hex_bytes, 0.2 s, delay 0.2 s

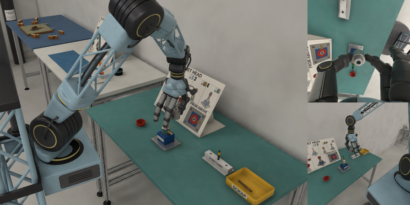R 100 712 1197, 0 100 -1, -74 0 -68, 30, tips 0 -28 175, 30 95 177, 0 25 177, -30 94 177. Camera 1734, 0 48 88, 100 0 0

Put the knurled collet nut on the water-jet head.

6FA7808147F08055BDE68800800800800800800800800800800800800
